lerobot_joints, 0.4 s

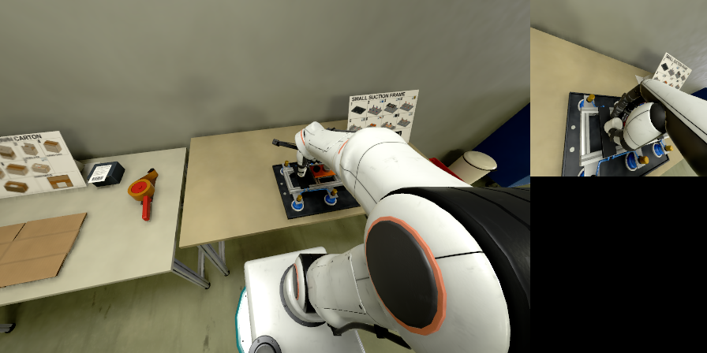R joints 11 -14 138 -40 29 41, 494 -117 150, 0 0 -100, 83 -55 0, 22, tips 22 44 176, 34 86 178, 9 88 178, -15 61 79, -31 60 72. Torso joints 514. Base. Camera 15 142 725, 62 -12 -78, -19 -98 0
{"j1.pos": 11.3, "j2.pos": -13.7, "j3.pos": 137.6, "j4.pos": -39.9, "j5.pos": 28.6, "j6.pos": 41.3, "grip.pos": 16, "thumb_x.pos": 21.6, "thumb_y.pos": 43.5, "thumb_z.pos": 176.2, "index_x.pos": 34.2, "index_y.pos": 86.3, "index_z.pos": 177.5, "middle_x.pos": 9.0, "middle_y.pos": 88.1, "middle_z.pos": 177.6, "ring_x.pos": -14.7, "ring_y.pos": 61.2, "ring_z.pos": 79.4, "little_x.pos": -31.3, "little_y.pos": 59.6, "little_z.pos": 72.3, "t1.pos": 514.3, "forward.pos": 0.0, "left.pos": 0.0, "turn_left.pos": 0.0}

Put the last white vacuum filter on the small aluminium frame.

{"j1.pos": 11.7, "j2.pos": -12.3, "j3.pos": 137.9, "j4.pos": -40.9, "j5.pos": 26.9, "j6.pos": 43.1, "grip.pos": 6, "thumb_x.pos": 21.5, "thumb_y.pos": 56.4, "thumb_z.pos": 173.2, "index_x.pos": 32.2, "index_y.pos": 79.3, "index_z.pos": 175.5, "middle_x.pos": 9.1, "middle_y.pos": 81.0, "middle_z.pos": 175.6, "ring_x.pos": -15.1, "ring_y.pos": 61.7, "ring_z.pos": 79.0, "little_x.pos": -30.7, "little_y.pos": 59.5, "little_z.pos": 72.3, "t1.pos": 514.3, "forward.pos": 0.1, "left.pos": 0.0, "turn_left.pos": 0.0}
